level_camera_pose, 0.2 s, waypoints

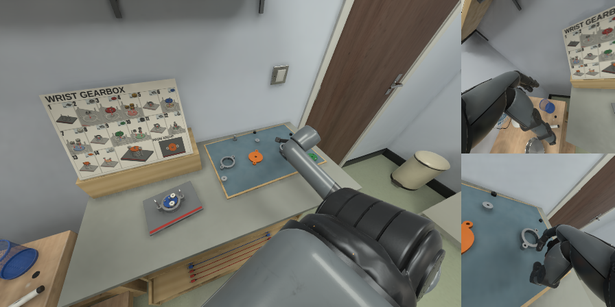R 289 537 536, 3 100 5, 39 -6 92, 12, tips 17 26 108, 26 66 109, 6 44 75, -13 40 67. L -438 169 120, 0 100 0, 88 0 -47, 96, tips 17 13 122, 29 -106 123, 6 -107 125, -18 -107 121. Base. Head -38 45. Camera 601, 0 71 71, 100 0 0
R572634384503600505539494592012t500500500i500500500m500500500r500500500 L391542280500600500588500453096t500500500i500500500m500500500r500500500 B500500500 E500500

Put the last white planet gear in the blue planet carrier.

R589638380504600505554494584012m500500499r500500498 L391543280500600500587500451096
